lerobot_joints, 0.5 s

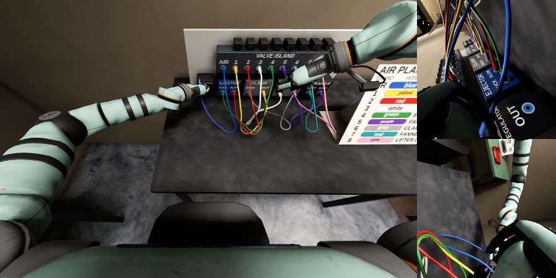R joints 129 89 -125 113 -42 47 69, 464 -228 244, 44 10 -89, -22 98 0, 14, tips 14 21 90, 14 58 91, 6 37 62. L joints 67 42 -69 88 7 -23 8, 652 36 116, 93 -2 -38, -1 100 -8, 3, tips 15 -27 90, 16 -48 92, 6 -38 52. Torso joints 260. Base. Head 0 52. Camera 123 -1 522, 53 0 -85, 0 -100 0
{"right_j1.pos": 129.2, "right_j2.pos": 88.8, "right_j3.pos": -125.2, "right_j4.pos": 112.7, "right_j5.pos": -41.9, "right_j6.pos": 47.2, "right_j7.pos": 69.3, "right_grip.pos": 17, "right_thumb_x.pos": 13.9, "right_thumb_y.pos": 20.6, "right_thumb_z.pos": 90.5, "right_index_x.pos": 14.3, "right_index_y.pos": 58.0, "right_index_z.pos": 91.2, "right_middle_x.pos": 5.6, "right_middle_y.pos": 36.6, "right_middle_z.pos": 62.2, "left_j1.pos": 67.1, "left_j2.pos": 41.8, "left_j3.pos": -69.3, "left_j4.pos": 87.8, "left_j5.pos": 7.5, "left_j6.pos": -23.0, "left_j7.pos": 7.8, "left_grip.pos": 4, "left_thumb_x.pos": 15.4, "left_thumb_y.pos": -27.4, "left_thumb_z.pos": 90.0, "left_index_x.pos": 16.0, "left_index_y.pos": -48.1, "left_index_z.pos": 91.7, "left_middle_x.pos": 5.5, "left_middle_y.pos": -37.6, "left_middle_z.pos": 52.2, "t1.pos": 259.8, "forward.pos": 0.0, "left.pos": 0.0, "turn_left.pos": 0.0, "pan.pos": 0.1, "tilt.pos": 52.0}

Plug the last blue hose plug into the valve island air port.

{"right_j1.pos": 129.2, "right_j2.pos": 88.8, "right_j3.pos": -125.2, "right_j4.pos": 112.6, "right_j5.pos": -41.9, "right_j6.pos": 47.2, "right_j7.pos": 69.3, "right_grip.pos": 17, "right_thumb_x.pos": 14.0, "right_thumb_y.pos": 20.8, "right_thumb_z.pos": 90.5, "right_index_x.pos": 14.2, "right_index_y.pos": 58.0, "right_index_z.pos": 91.2, "right_middle_x.pos": 5.6, "right_middle_y.pos": 36.6, "right_middle_z.pos": 61.9, "left_j1.pos": 70.0, "left_j2.pos": 41.4, "left_j3.pos": -73.4, "left_j4.pos": 86.0, "left_j5.pos": 12.2, "left_j6.pos": -21.9, "left_j7.pos": 8.0, "left_grip.pos": 0, "left_thumb_x.pos": 16.2, "left_thumb_y.pos": -33.8, "left_thumb_z.pos": 87.7, "left_index_x.pos": 16.9, "left_index_y.pos": -41.6, "left_index_z.pos": 88.3, "left_middle_x.pos": 5.5, "left_middle_y.pos": -37.7, "left_middle_z.pos": 53.0, "t1.pos": 259.8, "forward.pos": 0.2, "left.pos": 0.0, "turn_left.pos": 0.0, "pan.pos": 0.1, "tilt.pos": 52.0}
